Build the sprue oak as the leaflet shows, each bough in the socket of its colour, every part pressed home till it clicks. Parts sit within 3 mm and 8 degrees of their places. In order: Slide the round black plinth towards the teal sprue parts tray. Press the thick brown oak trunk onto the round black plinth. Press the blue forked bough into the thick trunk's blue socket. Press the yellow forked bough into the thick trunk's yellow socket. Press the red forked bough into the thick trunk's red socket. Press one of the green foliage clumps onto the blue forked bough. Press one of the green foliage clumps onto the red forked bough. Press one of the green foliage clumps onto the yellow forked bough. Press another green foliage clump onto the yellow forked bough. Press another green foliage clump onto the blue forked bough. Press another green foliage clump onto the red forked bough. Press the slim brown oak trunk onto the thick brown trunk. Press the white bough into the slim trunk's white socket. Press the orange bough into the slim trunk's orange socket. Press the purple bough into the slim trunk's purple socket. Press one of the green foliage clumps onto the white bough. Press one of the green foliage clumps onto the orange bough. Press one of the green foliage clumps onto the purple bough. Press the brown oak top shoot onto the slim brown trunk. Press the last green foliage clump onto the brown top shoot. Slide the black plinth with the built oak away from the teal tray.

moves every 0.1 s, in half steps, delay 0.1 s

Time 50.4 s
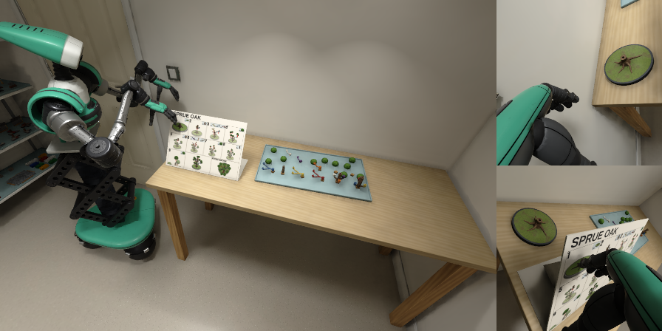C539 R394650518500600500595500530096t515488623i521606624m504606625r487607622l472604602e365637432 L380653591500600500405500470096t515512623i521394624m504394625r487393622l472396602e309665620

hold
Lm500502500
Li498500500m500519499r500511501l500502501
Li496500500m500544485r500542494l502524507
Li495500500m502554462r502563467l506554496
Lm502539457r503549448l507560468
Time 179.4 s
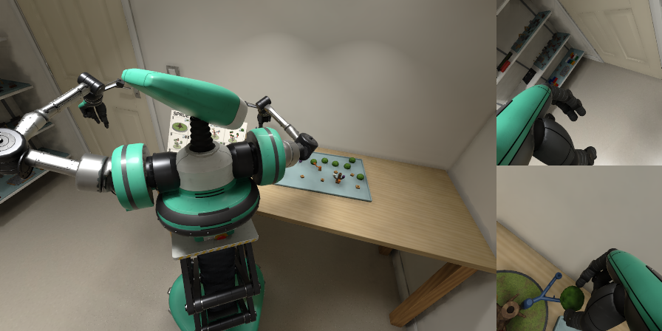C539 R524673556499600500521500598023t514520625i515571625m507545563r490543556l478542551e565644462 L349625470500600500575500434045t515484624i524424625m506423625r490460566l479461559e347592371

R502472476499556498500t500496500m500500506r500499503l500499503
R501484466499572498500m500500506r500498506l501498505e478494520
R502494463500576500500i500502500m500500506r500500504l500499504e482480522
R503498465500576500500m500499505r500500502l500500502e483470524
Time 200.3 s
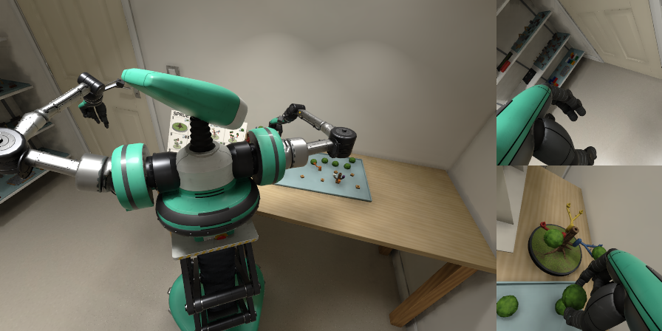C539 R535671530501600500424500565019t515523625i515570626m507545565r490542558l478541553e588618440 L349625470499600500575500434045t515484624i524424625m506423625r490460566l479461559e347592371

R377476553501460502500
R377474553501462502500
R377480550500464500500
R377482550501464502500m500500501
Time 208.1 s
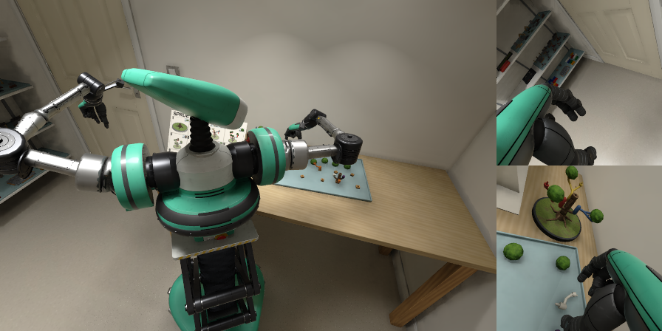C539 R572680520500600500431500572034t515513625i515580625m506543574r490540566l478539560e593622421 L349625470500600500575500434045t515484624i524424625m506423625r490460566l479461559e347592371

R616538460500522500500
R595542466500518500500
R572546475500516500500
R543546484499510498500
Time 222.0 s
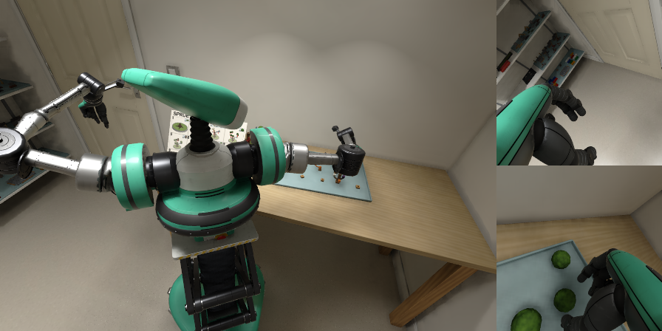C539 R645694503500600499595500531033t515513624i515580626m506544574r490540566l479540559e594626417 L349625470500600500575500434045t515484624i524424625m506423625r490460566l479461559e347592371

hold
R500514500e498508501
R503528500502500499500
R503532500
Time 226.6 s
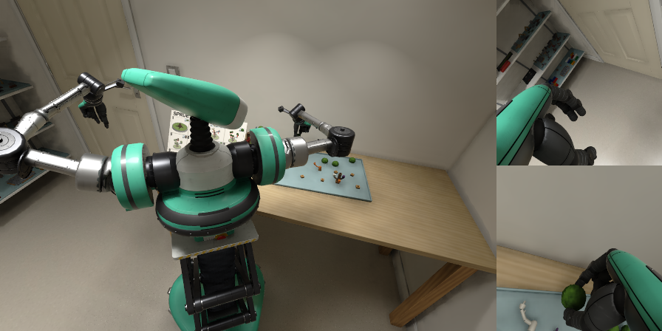C539 R573675538500600501560499580019t515522624i515568626m506545565r490543558l478541552e589619437 L349625470499600500575500434045t515484624i524424625m506423625r490460566l479461559e347592371

R383470558500470500500e460466572
R383470558501470502500e453464570
R383474558501472502500
R380476558500472500500
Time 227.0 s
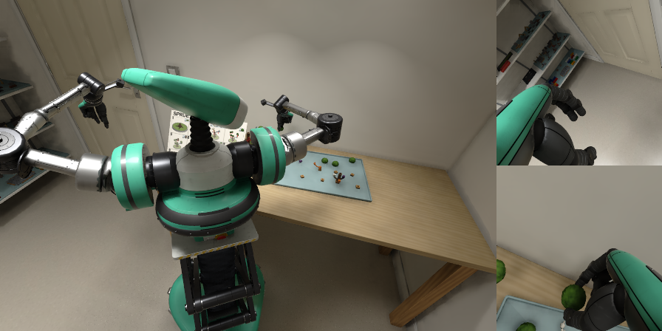C539 R546669551500600500539500592019t515522624i515568626m506545565r490543558l478541552e577611456 L349625470499600500575500434045t515484624i524424625m506423625r490460566l479461559e347592371

R380484558500474500500
R395498551501478502500
R415516541501482502500t500506499m500499501r500499501l501500501
R448530525501488502500
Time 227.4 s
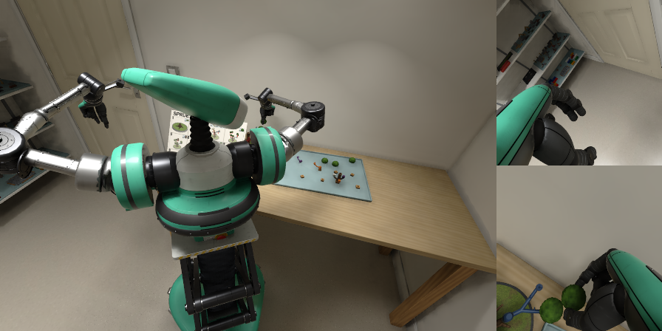C539 R523667562500600500523500597019t515522624i515568626m506545565r490542558l478541552e564609468 L349626470500600500575500434045t515484624i524424625m506423625r490460566l479461559e347592371

R479534512503492500500
R497524502t501506499
hold
hold
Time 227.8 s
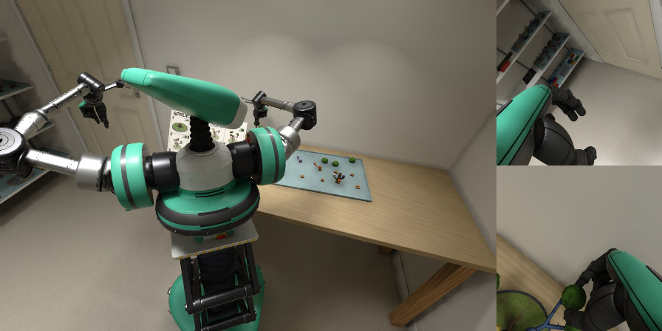C539 R518672565500600500518500598019t515522624i515568626m506544566r490542559l479541553e561610470 L349626470499600500575500434045t515484624i524424625m506423625r490460566l479461559e347592371

hold
R500500500t501508498i501492498
R500504500498500501500t501513497i501488497
R498506501497500502500t501515497i502486496m500501499r500501498l500500499
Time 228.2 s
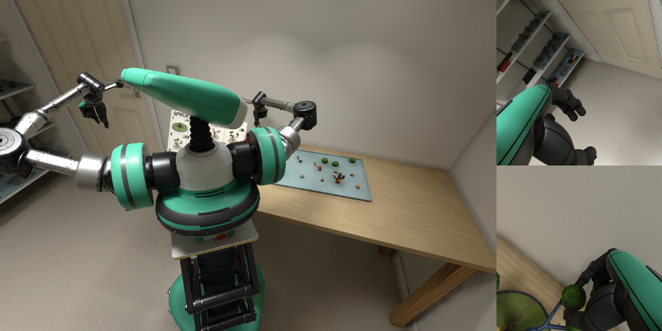C539 R518673565500600501518499598018t516522624i515568626m506544566r490542559l479541553e561610470 L349625470500600500575500434045t515484624i524424625m506423625r490460566l479461559e347592371

R498508501t501515497i502485496m500501498l500501498
R500508500t501515497m500501498
R500510500r499501499
R500510500
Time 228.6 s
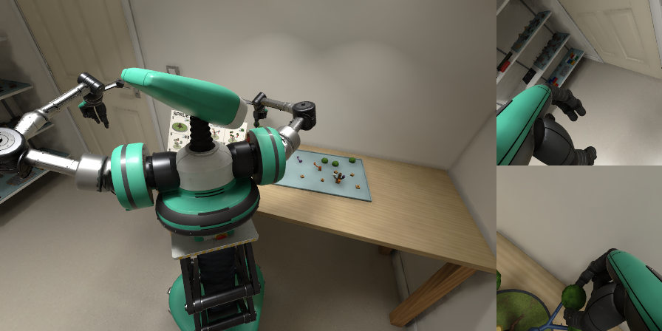C539 R518675565499600499518501598018t516523624i515567625m506545564r490543557l478542551e561611470 L349625470500600500575500434045t515484624i524424625m506423625r490460566l479461559e347592371

R500510500
R500512500
R500512500
R500510500
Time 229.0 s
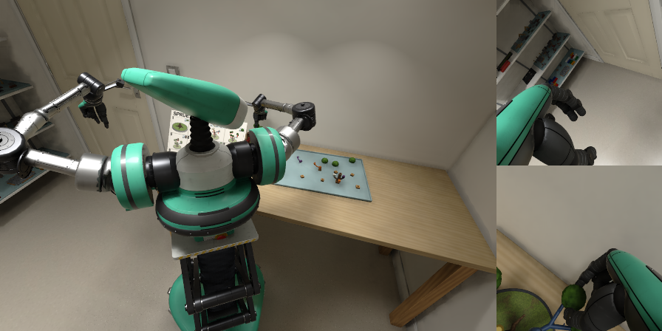C539 R518677565498600499518501598018t516523624i515567625m506545564r489543557l478542551e561612471 L349625470500600500575500434045t515484624i524424625m506423625r490460566l479461559e347592371

hold
R500506500
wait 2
R502502499
R502496499
hold
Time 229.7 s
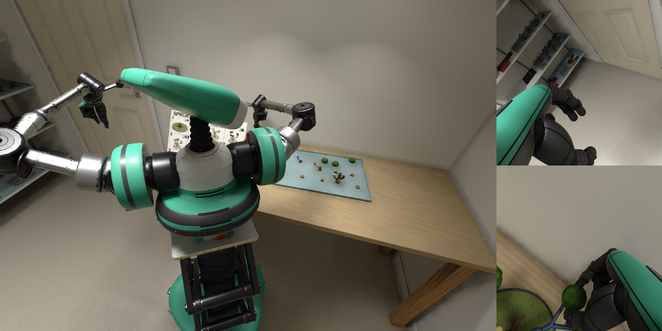C539 R518677565498600500518501598018t515523624i515567625m506545564r489543557l478542551e561612471 L349626470500600500575500434045t515484624i524424625m506423625r490460566l479461559e347592371

hold
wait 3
Rt500508499i501493499
Rt499500500i500500501
Rt500499500i500501500
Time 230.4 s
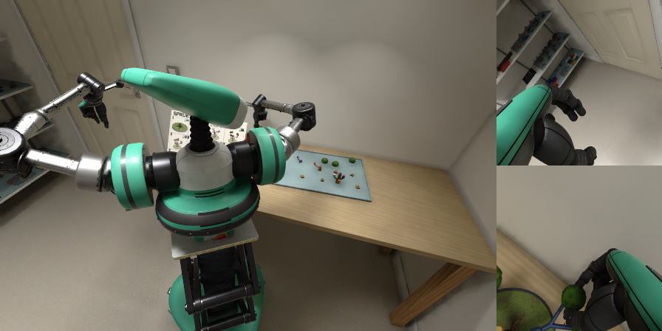C539 R518677565499600500518501598021t515521625i515569626m506545563r489543557l478542551e561612471 L349625470500600500575500434045t515484624i524424625m506423625r490460566l479461559e347592371

R500500500t500499500i500501500
Rt500498500i500502499
R500500500t500497500i500502500
Rt500492500i500509500m500499504r500498503l500498502
Ri500510500m500499507r500499504l500499503
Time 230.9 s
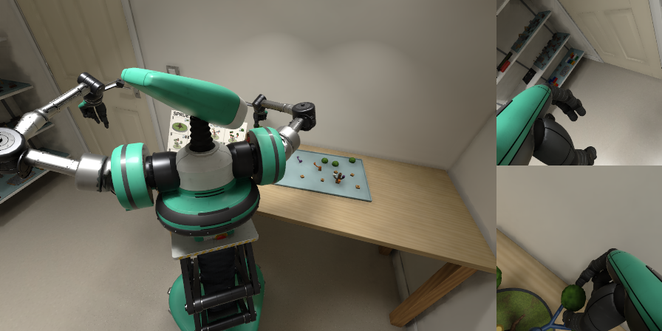C539 R518677565499600499518501598024t515518625i515571626m506545564r489543557l478542551e561612471 L349625470500600500575500434045t515484624i524424625m506423625r490460566l479461559e347592371

Rt500496500m500499507r500500504l501498506
Rm500500506r500499503
Rr500500502l500500503
Rm500500502r500500502l500500502
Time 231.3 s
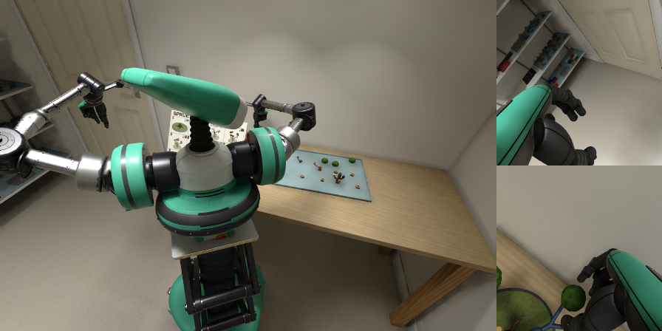C539 R518677565499600499518501598034t515513625i515580626m506544572r490541562l479539557e561612471 L349625470500600500575500434045t515484624i524424625m506423625r490460566l479461559e347592371

Rm500500501r500500502
Rr500500502
R500490500l501500501
R500472500r500499501
R514454492500502500500
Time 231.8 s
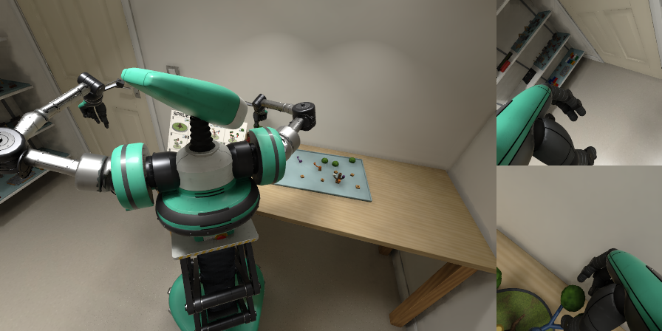C539 R518676565499600499518501598034t515513625i515580626m506544574r490542564l479539559e561612471 L349625470500600500575500434045t515484624i524424625m506423625r490460566l479461559e347592371

R538446481501506504500r500499501
R571456465501510507500e558488455
R600480450502514509500
R616506440502516509500
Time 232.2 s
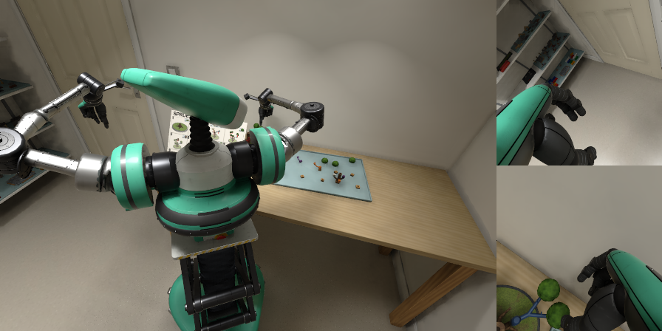C539 R530666559495600501524500597034t515513625i515580626m506544574r490540566l479539560e572609461 L349626470500600500575500434045t515484624i524424625m506423625r490460566l479461559e347592371

R622520438503516510500
R620524439503516510500
R617528439503516510500
R615530439503516510500
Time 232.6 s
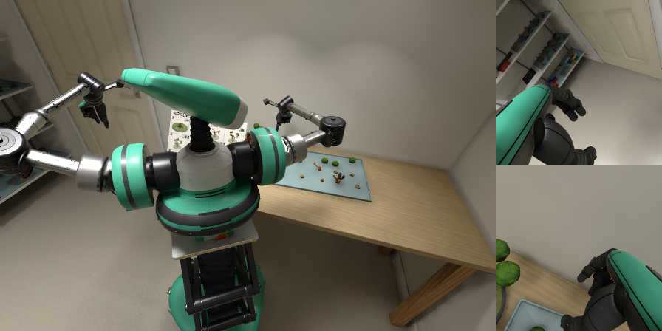C539 R555671546488599505535500594034t515513625i515580626m506544574r490540566l479539560e586617442 L349625470500600500575500434045t515484624i524424625m506423625r490460566l479461559e347592371

R616532437503516510500
R617530439504518512500
R617530439504518512500e520532411
R617530439505518509500e513532419
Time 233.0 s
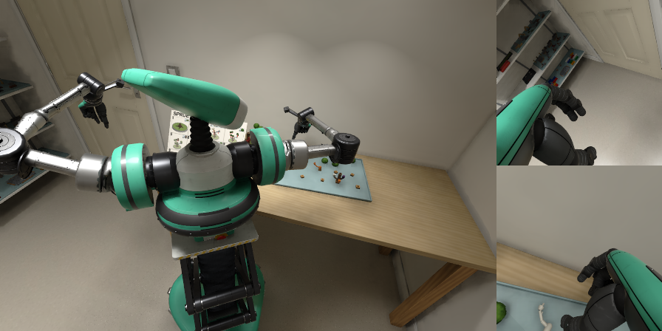C539 R576677536481598509545500589034t515513625i515580626m506544574r490540566l479539560e592622428 L349625470500600500575500434045t515484624i524424625m506423625r490460566l479461559e347592371

R616530437505518509500e507532424
R618530436505516509500e502528428
R616530437507516509500e498526436
R616532437506516508500e497518447
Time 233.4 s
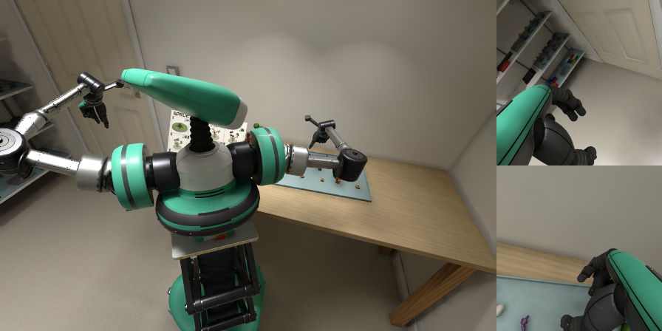C539 R599683523476596515555501583034t515513625i515580626m506544574r490540566l479539560e594628412 L349625470500600500575500434045t515484624i524424625m506423625r490460566l479461559e347592371

R616530440506516508500e494520457
R609530445506516508500
R593528453505512506500
R569530464502508503500
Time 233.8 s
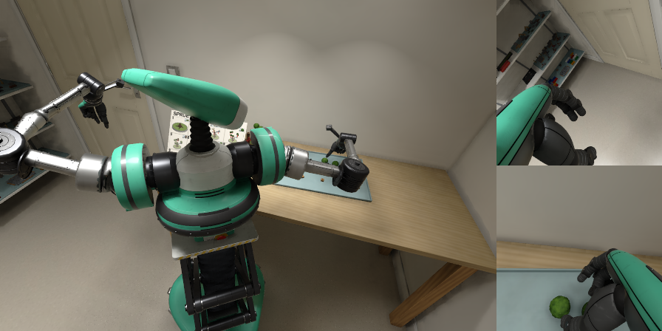C539 R622689512472593522564501577034t515513625i515580626m506544574r490540566l479539560e593632403 L349625470500600500575500434045t515484624i524424625m506423625r490460566l479461559e347592371

R543530477503506500500
R520524490503504500500
R508514497
hold
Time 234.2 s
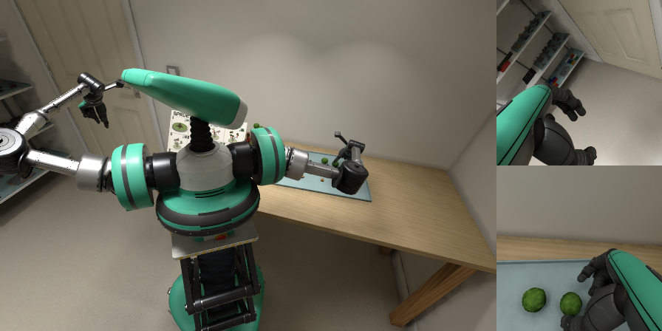C539 R630695508472593525567500574034t515513625i515580626m506544574r490540566l479539560e592634402 L349625470500600500575500434045t515484624i524424625m506423625r490460566l479461559e347592371

hold
hold
R497512500
R497524500e498512504
R497530500
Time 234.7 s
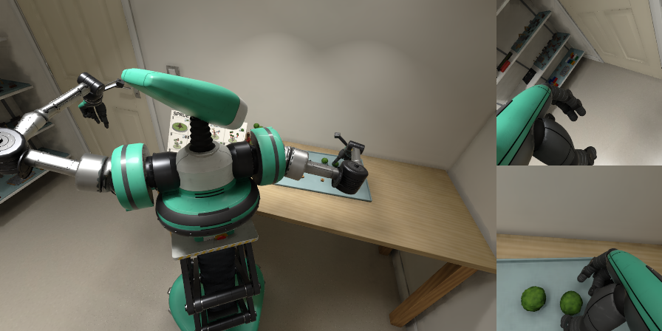C539 R630696508472593525567500574034t515513625i515580626m506544574r490540566l479539560e592634402 L349625470500600500575500434045t515484624i524424625m506423625r490460566l479461559e347592371

R500526500
R500520500
R500512500
R499506498
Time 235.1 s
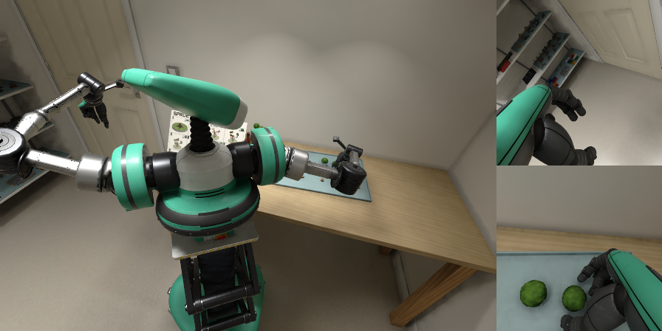C539 R630702508472593525567500574034t515513625i515580626m506544574r490540566l479539560e592636403 L349625470500600500575500434045t515484624i524424625m506423625r490460566l479461559e347592371

hold
R500500500
hold
Rt500503500i500497500
Rt500505500i500495500
Ri500495500
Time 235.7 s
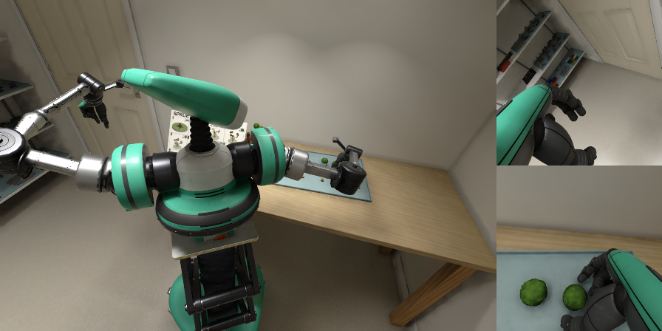C539 R630702508472593525567500574033t515513625i515580626m506544574r490540566l479539560e592636403 L349625470500600500575500434045t515484624i524424625m506423625r490460566l479461559e347592371

Rt500504500i500494500
Rt500504500i500494500
Rt500504500i500494500
Rt500505500i500494500
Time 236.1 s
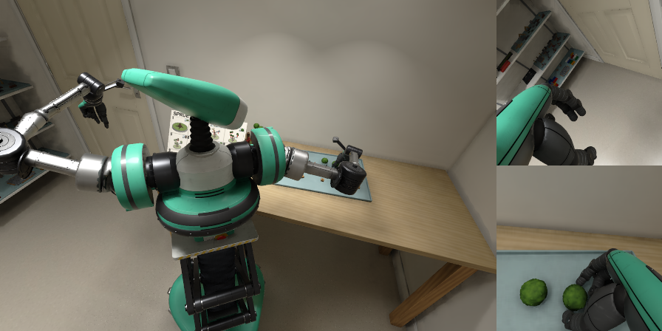C539 R630702508472593525567500574024t516519625i515572626m506544574r490540566l479539560e592636403 L349625470500600500575500434045t515484624i524424625m506423625r490460566l479461559e347592371

Rt500505500i500494500
Rt499501500i500498500
Rt500506498i501493498l500500499
Rt501512497i502488496m500500497r500500497l500500497
